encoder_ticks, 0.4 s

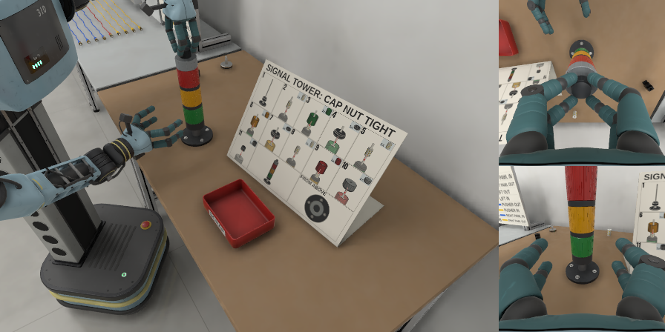R joints 63 52 -116 121 87 35 55, 385 12 125, 47 88 0, 88 -47 0, 90, tips 19 -53 131, 19 53 131, -19 53 131, -19 -53 131. L joints 106 36 -85 102 -74 101 -162, 436 110 297, 0 0 -100, -64 77 0, 12, tips 19 15 130, 19 -14 129, -19 -14 129, -19 14 129. Torso joints 696. Base. Camera 724 -710 691, -10 71 -70, 99 14 0
2759,2643,729,3423,3042,2450,2670,90,19,-53,131,19,53,131,-19,53,131,-19,-53,131,3253,2460,1083,3211,1205,3200,208,12,19,15,130,19,-14,129,-19,-14,129,-19,14,129,696,0,0,2048

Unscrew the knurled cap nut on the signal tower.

2759,2643,729,3423,3042,2450,2670,90,19,-53,131,19,53,131,-19,53,131,-19,-53,131,3247,2462,1080,3216,1199,3193,209,19,19,15,131,19,-16,131,-19,-16,131,-19,16,131,696,0,0,2048
